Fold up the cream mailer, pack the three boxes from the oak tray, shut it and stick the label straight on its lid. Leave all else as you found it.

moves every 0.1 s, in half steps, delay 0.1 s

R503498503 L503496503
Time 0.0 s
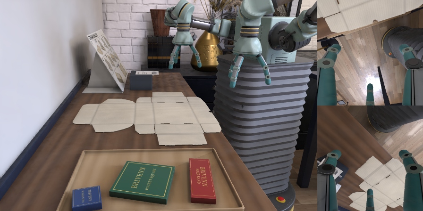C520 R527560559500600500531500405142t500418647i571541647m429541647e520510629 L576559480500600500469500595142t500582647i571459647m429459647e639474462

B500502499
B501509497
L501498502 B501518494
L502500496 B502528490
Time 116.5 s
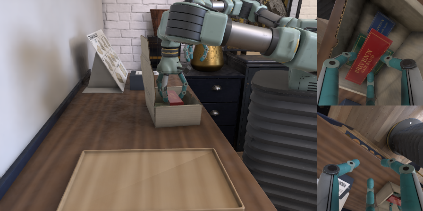C520 R542555572500600500519500402059t500463646i533519647m468519646e609497596 L510579488500600500466500406058t500535646i537479647m471484645e518509418

L503532497
L502518499
L502510499
hold
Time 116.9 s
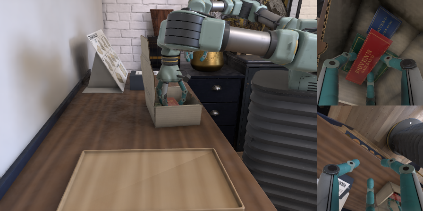C520 R542555572500600500519500402059t500463646i533519647m468519646e609497596 L510585488500600500466500406058t500535646i537478647m470484646e517513418

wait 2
Lt500497499i489507497m506499498
Lt500499500i496502500m502500500
Lt500501500i501500500m499500500
Lt500502500i501499500m498499500
Lt500504500i502499500m497498500
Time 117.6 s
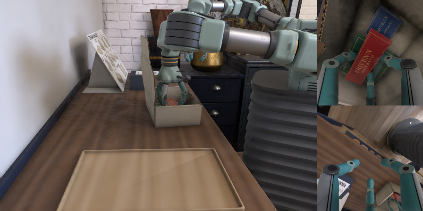C520 R542555572500600500519500402059t500463646i533519647m468519646e609497596 L510585488500600500466500406060t500536646i538477647m469485646e517514419

Lt500505500i503498500m496497500
Lt500511500i508496499m490492500
Li506497500m491493501
Li502500500
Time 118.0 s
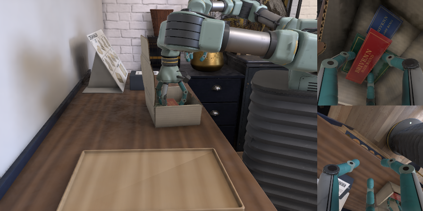C520 R542555572500600500519500402059t500463646i533519647m468519646e609497596 L510585488500600500466500406070t500542646i542475647m465482646e517514419

Li497502500
Lm499499500
Lt500500501
L503494497
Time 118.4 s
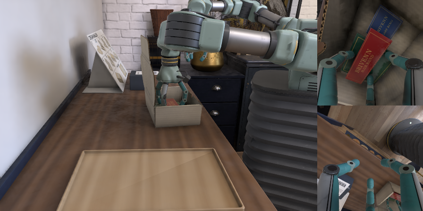C520 R542555572500600500519500402059t500463646i533519647m468519646e609497596 L510585488500600500466500406080t500548646i543475647m458477647e517514419

L503482497
L502466499
L502452499
L502440499
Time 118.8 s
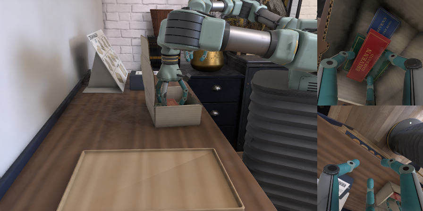C520 R542555572500600500519500402059t500463646i533519647m468519646e609497596 L510583488500600500466500406080t500548647i542476647m458476647e517512418

L502420499
L506402498
L522390492
L538396486
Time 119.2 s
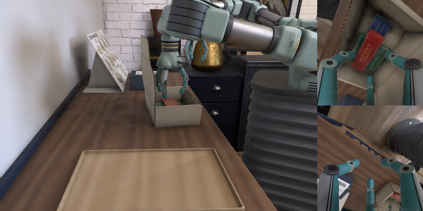C520 R542555572500600500519500402059t500463646i533519647m468519646e609497596 L510570488500600500466500406080t500548647i542476647m458476647e519505418

L535430486
L519466492
hold
hold
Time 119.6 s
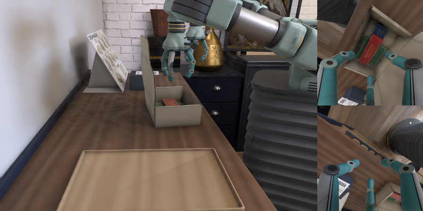C520 R542555572500600500519500402059t500463646i533519647m468519646e609497596 L515556486500600500466500406080t500548647i542476647m458476647e521496415

hold
hold
B500497507
B501493521
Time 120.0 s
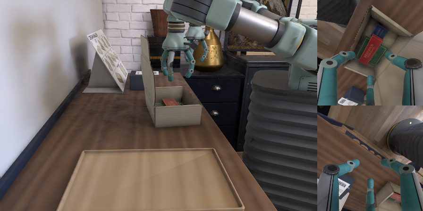C520 R542556572500600500519500402059t500463646i533519647m468519646e609497596 L515556486500600500466500406080t500548647i542476647m458476647e521496416

B501487537
B502482551
B503478562
B503476570
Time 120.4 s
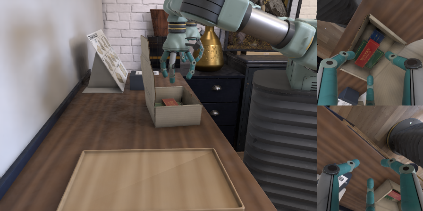C520 R534555567500600500527500404059t500463646i533519647m468519646e599497597 L515556479500600500475500403080t500548647i542476647m458476647e528496409

B503474575
B503474577
B504474575
B503476569
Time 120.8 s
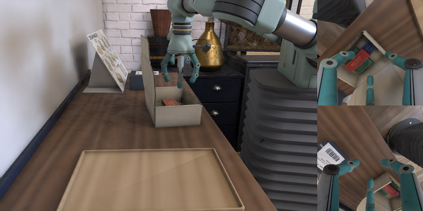C520 R519555554500600500547500412059t500463646i533519647m468519646e575497596 L518556463500600500495500400080t500548647i542476647m458476647e545496398

B503479560
B502484548
B501489533
B500494518
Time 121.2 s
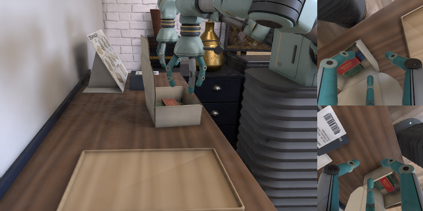C520 R508556540500600500561500421059t500463646i533519647m468519646e556497592 L523556451500600500513500401080t500548647i542476647m458476647e561496391

hold
hold
hold
hold
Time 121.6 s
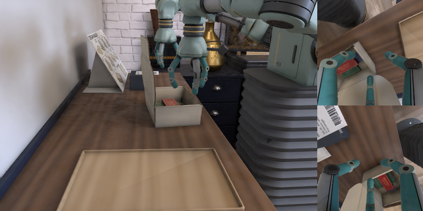C520 R507555537500600500564500423059t500463646i533519647m468519646e553497590 L525556448500600500516500401080t500548647i542476647m458476647e565496390

R500496497500498503500i499500500m500499500 L500496500498504501500t500499500m501500500
R490482485502484512500t500505500i495498500m504497500 L487482500492528509500t500491500i492505500m508504500
R480468470502466522500 L472468497487554519500t500488500i490506500m511506500
R471458459503454529500i496497500 L462456498482574525500t500488500i490506500m510506500
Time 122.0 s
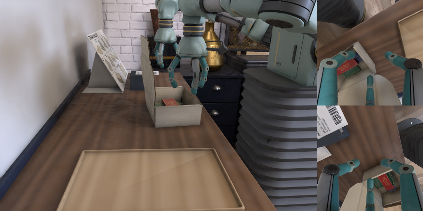C520 R506555536498600500566502425058t500463646i532518647m468518646e553497590 L524556448499600499511499401077t500546647i541476647m460477647e565496391

R470456458503452531500t500502499i496497499m504498499 L458454496481578527500t500498500i497502500m503502500
R470456458501452533500t500508498i490494497m510494497 L458454496479578528500t500491498i490506497m510506498
R465458459501452533500t500502500i497498499m502499500 L455456496479578528500t500496500i496502500m503502500
R457468458501450533500t500505499i493496498m506496498 L448464494479578528500t500492498i491505498m509505498
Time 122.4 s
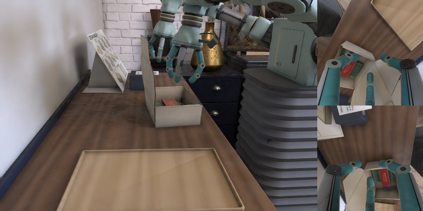C520 R500547529479598498583517447045t500469646i525515646m474515646e553493587 L515548447480598492466486407056t500536647i532482647m469482646e566488394

R447476456503450531500t500496502i505503502m496502502 L438474492479580528500t500484495i481511493m519510493
R443484454501452533500t500497501 L431482490478578526500t500501500i500500501m500500501
R443486457503456531500 L434486490479574525500m495497502
R463490471501470523500 L455488493487552519500
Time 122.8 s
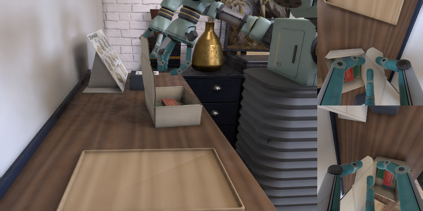C520 R490543521462592490590534474042t500470646i525514646m475514646e552493585 L504543446461592494430466437025t500522643i517490643m483490643e568486392

R483492486m499501500 Li505497501
R500494497500496503500
hold
hold
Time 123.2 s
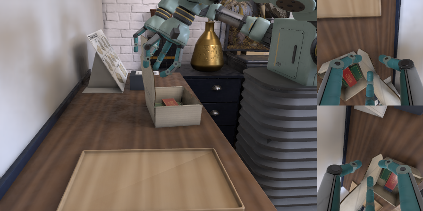C520 R485541516455588485589543487047t500469647i527516647m473516647e551495584 L498542445453588499421457456046t500532646i527484647m473484646e569488390

hold
hold
R502498499
R502498499 L504498499
hold
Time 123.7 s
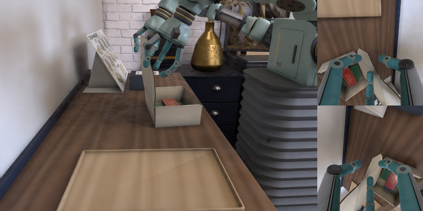C520 R485541517455588485589543487047t500469647i527516647m473516647e551495584 L498542445453588498421457456047t500532646i527484647m473484646e569488390

hold
L503498500
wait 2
R506520501 L504518502
R508540501498500501500 L505540503
R510556499494510499500 L507556505504490499500
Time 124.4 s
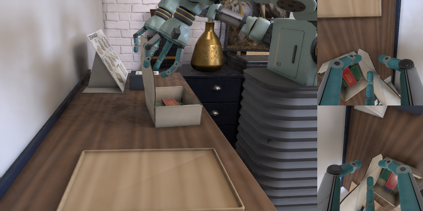C520 R485542516455588485589543487047t500468647i527516647m473516647e551495584 L498542445453588498421457456047t500532646i527484647m473484646e569488390

R509552495487524497500 L506554508513476500500
R509532489478544492500 L507532512524456501500
R513510484468560490500 L508510516533438501500
R518490485457576486500 L511490519544422503500e489512509
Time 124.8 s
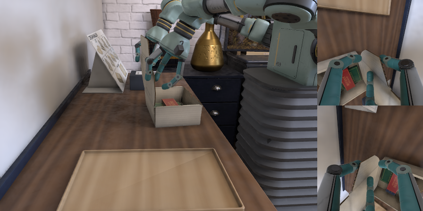C520 R486552516455588485587540473047t500468647i527516647m473516647e549501585 L499552447453588498428460443047t500532646i527484647m473484646e566494389

R524484485450588484500 L516484523552412500500
R527480485445596481500 L519480523558406501500t500499500
R526480481444598479500m498498501 L518478524560402500500
R523478478442598478500m496498501e492516494 L515478527561400498500m496503501
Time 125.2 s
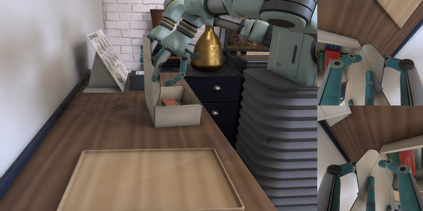C520 R490550513456588483563517424046t500468647i527516647m476518646e548504585 L501550450452588500468483407047t500533646i527484647m476482646e565496390

R521478475441598476500m495497501 L512478529563402497500m495503501
R517478473441592476500t500501500m494498501 L508478532564408496500
R514480470443582475500 L506480532563418494500t500498500m495502500
R511484467451562479500 L501484533554438496500
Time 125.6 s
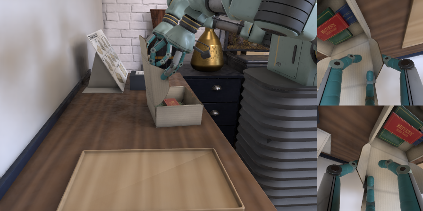C520 R493546509457587477508479403047t500467647i527516647m475515647e547508585 L503546456452587505527521406047t500533647i527484647m474485647e563501390

R510488465461542481500t500503499m495500500 L498490535543458498500e482548507
R509492464474516491500m495501500 L497492537527484501500m497499501e482544510
R509496464486496499500 L497496537513506503500t500498500e485534510
R509498464496478508500t500503499m498502500 L495498535501524507500m499497501
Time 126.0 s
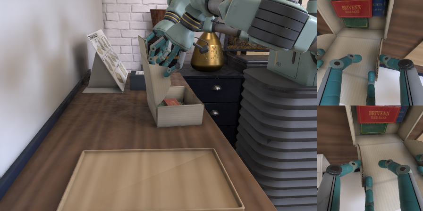C520 R495544502459585468476456414048t500467647i527516647m471513647e546513584 L502544462450585515553544428047t500532647i527484647m471487646e560508390

R507500468503468510500t500503499m499502500 L496500532495532509500
R505498478505474509500m500502500 L498498523495524507500t500497499m500498500
Rm502501500 L499498511m500498500
Rt500503500m503500500 Lm502500500
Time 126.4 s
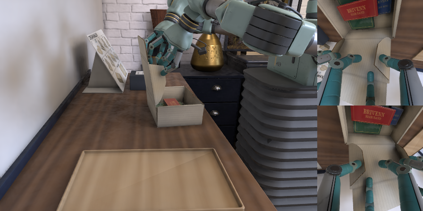C520 R496545497460583461492455411049t500468646i527516647m469515647e544514582 L501545468449583522539545420049t500533647i527484647m470484647e559510392

Rm503500500 Lt500497499
hold
Rt500503499 Lt500497499
hold
R501498502499504498500 L503496497500498500500
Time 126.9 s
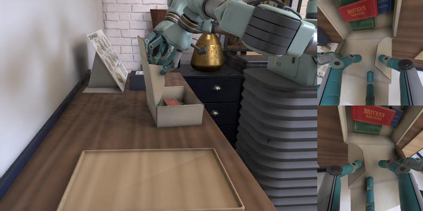C520 R496544496460583461493455411047t500469647i527516647m473516647e544514582 L501545468449583523539545420047t500532647i527484647m472484647e559510392

R500496521498520494500 L508496478503480495500
R496496542499532490500 L511496457502468490500
R496500555518512500500 L514500444482488494500
R496504555538472515500t500501500 L515504446459528501500
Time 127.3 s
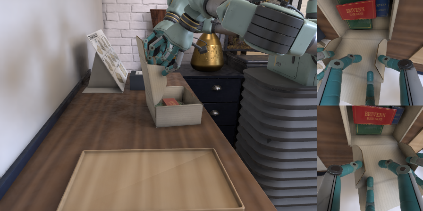C520 R495544501459585466481455413046t500470646i527516647m473516647e545514583 L502544463450585517550545425046t500530646i527484647m472484647e559510391

R494498546556434526500 L511496454440566506500
R492482538559418527500t500499500 L506482464435582507500t500501500
R492456522545436520500t500498501 L501456476453564506500
R493438516523460509500 L499440480476540502500t500502500
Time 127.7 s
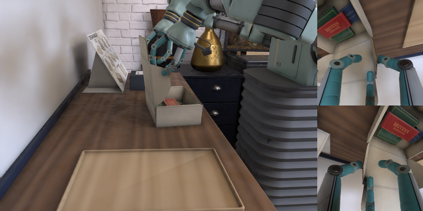C520 R493544509457587477521485403046t500470646i527516647m473516647e548507585 L503543455451587506515515402046t500530646i527484647m472484647e563502389

R485444536496468493500 L497446459505532496500
R476466562479458481500 L495466431525542489500
R464488564473446473500 L487488428534554485500
R459496542474438475500 L476496447533562483500
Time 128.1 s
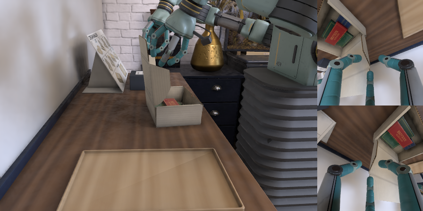C520 R490535517468588466543482412047t500469647i527516647m473516647e550503588 L503535447457588520491518402047t500531646i527484647m472484647e568500383

R461498519479440478500 L472498469527560485500
R471498512484452484500 L475498479519548489500
R482498507489464491500 L484498487515536493500
R488496507491472492500 L489496491512528495500
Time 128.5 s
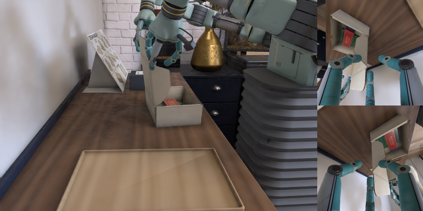C520 R484536520495586449566465434047t500469647i527516647m473516647e547506584 L498536441476586546462535414047t500531646i527484647m472484647e569507379

R490496506492474494500 L492496491512526495500
R487498506492474491500 L489496491510526494500
R487504503492476491500 L488504492509524495500
R492534491495484494500 L490536503507516496500
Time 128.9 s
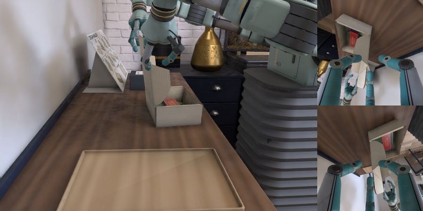C520 R481535521508583444574457448047t500469647i527516647m473516647e543505574 L496535440488583555450543425047t500531646i527484647m472484647e566508382

R502568480497492500500 L496570517
R509568482 L500568518500502500500
R509538492 L503534513
hold
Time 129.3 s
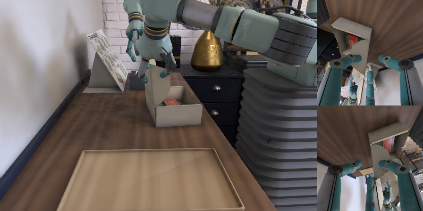C520 R480545518513582443576455452047t500469647i527516647m473516647e541510569 L495546442492581557446545429047t500531646i527484647m472484647e564514383

hold
L503498500
hold
hold
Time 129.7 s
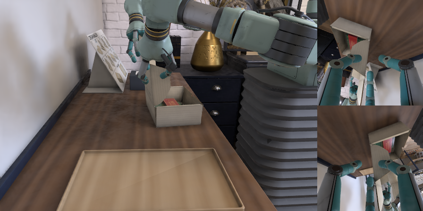C520 R481546518512582443576456452047t500469647i527516647m473516647e541511570 L495546442491582557446545428047t500531646i527484647m472484647e564514383

hold
R507500502
R508498501
hold
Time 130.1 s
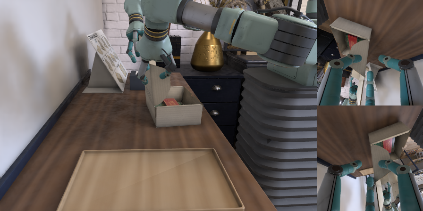C520 R481546518512582443576456452047t500469647i527516647m473516647e541511570 L495546442492582557446545428047t500531646i527484647m472484647e564515383

L503498503
hold
hold
R506498485502500496500t500493500i506504500m494503500 L500496518499498496500t500507500i506496500m494496499
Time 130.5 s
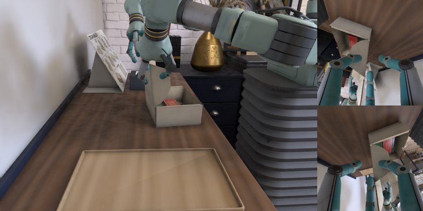C520 R481546518512582443576456452047t500469647i527516647m473516647e541511571 L495546442492582557446545428047t500531646i527484647m472484647e564515383

R504498468503500495500 L495496535498498494500
R508498454 L494496549
R513498453 L497498549i503499500
R521498459498498504500m499501500 L503498544501500504500
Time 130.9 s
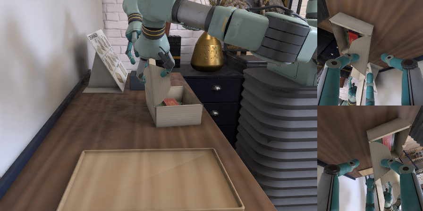C520 R481546513514582445575454452060t500462647i533519647m467519647e540510566 L493546448493582556448545428060t500538646i533481647m467481646e561514387

R526498468494498508500 L512498539503502510500
R537502485488496517500i500501500 L526500528504504520500i500499500
R546504496485494526500 L541502521506506529500
R556508505481492534500 L553508513506508539500i499498500
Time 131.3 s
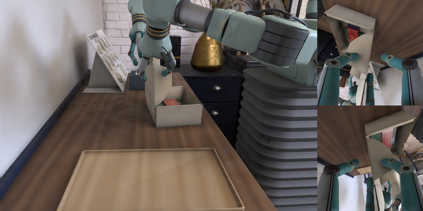C520 R485546508510581442579458455061t500462647i534518647m467519647e541512571 L495546454488581557444542429061t500538646i534482646m466480646e561515387

R559512508480492538500 L557512512506510545500
R559518508479490541500 L557518509504510546500i499498500
R556524508481488542500 L556524511504512546500i499498500
R553528508481484542500i499502500 L550530510505514543500
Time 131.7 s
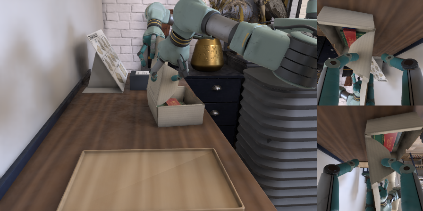C520 R495549509495574433589473464062t500462647i534519647m466519647e548522591 L504549457470574561430526434062t500538646i534481646m466481646e570523375

R548532507482484541500 L547532510505516543500m502500501
R542532507484484537500 L540534508502516540500
R535534505485484536500 L535532507501516538500e537536472
R531534503489484533500m502501500 L529532507501516536500
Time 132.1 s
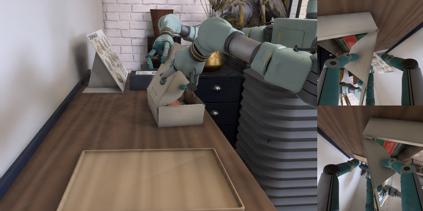C520 R502554510484563424596493475062t500462647i534520647m465519647e557533604 L512554459458563565420507441062t500538646i533480646m465481647e579531367

R527536501490482532500i499500500 L526534507500518534500i499500501
R523532502490480529500m503501500 L522534505499520530500
R520532502492478525500 L519530505498522525500
R511526517494480518500i499499499m503500499 L517524489498520520500m502500499
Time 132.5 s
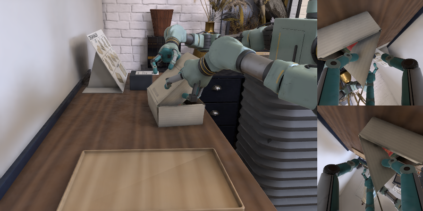C520 R507560510482554418598511486063t500462647i534520647m465520647e563541610 L516560460454555570413490451061t500538646i533480647m466481647e585537363

R505520535496484514500 L516518469499516514500i500501500
R500510537m504500499 L513510466499508508500
R501502523i500499500 L509502480
R504498507501498502500i501500501 L506498495
